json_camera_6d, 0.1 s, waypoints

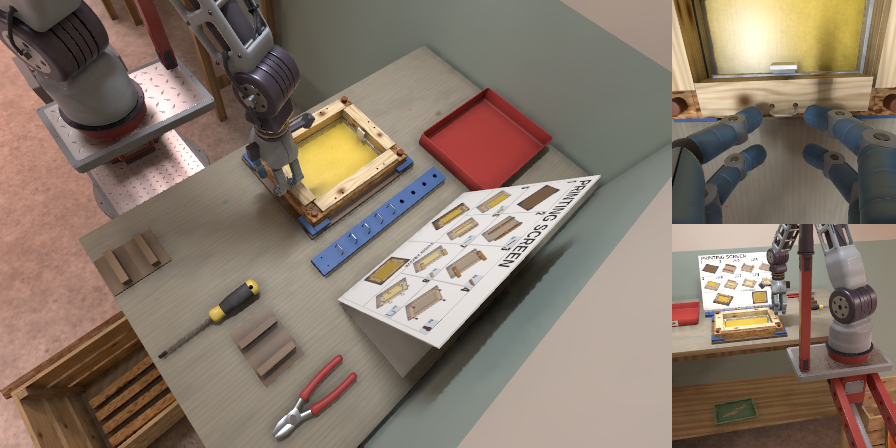R -126 -101 707, -10 42 90, 65 71 -26, 32, tips 18 -24 146, 18 24 147, -18 24 146, -18 -24 147. Base. Camera 1505, 10 -43 -90
{"arm": {"position": [-0.126, -0.101, 0.707], "rotation": [0.754, -0.560, 0.345, 0.649, 0.714, -0.261], "gripper": 0.032, "thumb": [0.018, -0.024, 0.146], "index": [0.018, 0.024, 0.147], "middle": [-0.018, 0.024, 0.146], "ring": [-0.018, -0.024, 0.147]}, "base": [0.000, 0.000, 0.000]}

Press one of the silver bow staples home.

{"arm": {"position": [-0.127, -0.099, 0.713], "rotation": [0.755, -0.564, 0.335, 0.649, 0.713, -0.264], "gripper": 0.032, "thumb": [0.018, -0.024, 0.146], "index": [0.018, 0.024, 0.147], "middle": [-0.018, 0.023, 0.146], "ring": [-0.018, -0.024, 0.147]}, "base": [0.000, 0.000, 0.000]}
